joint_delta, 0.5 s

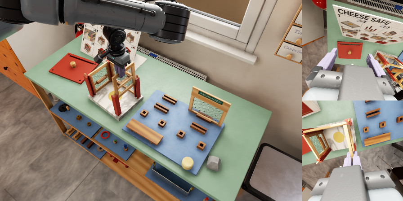R joints 65 47 -101 114 -69 -27 161, 338 -211 276, 1 0 -100, -12 -99 0, 7. L joints 30 -2 11 74 -29 -106 19, 587 259 341, 0 0 -100, 0 -100 0, 94. Torso joints 787. Base. Camera -177 -714 978, 52 34 -79, 55 -84 0

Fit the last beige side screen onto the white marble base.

R488496497483517493482493 B500500500
